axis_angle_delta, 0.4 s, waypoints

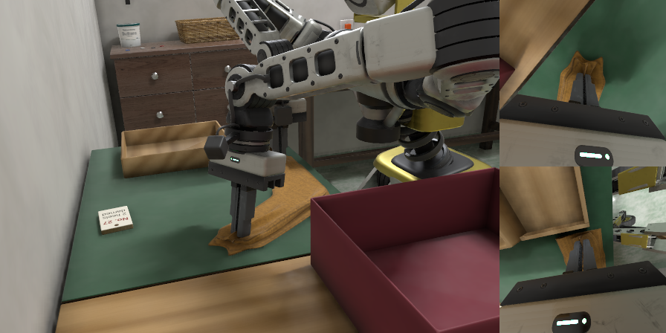R 245 -51 20, 0 0 -100, -100 6 0, 4. L 420 221 21, 17 10 -98, 48 -88 0, 2. Base. Camera 586 796 350, -29 -89 -36, -94 33 -5

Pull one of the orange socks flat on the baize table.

right position: 0.2 -0.1 0.0; rotation: -0.09 -0.96 -0.25 0.1; gripper: 0.6
left position: 0.2 -0.1 -0.2; rotation: -0.46 -0.80 -0.38 0.1; gripper: 0.1
base: 0.0 0.0 0.0
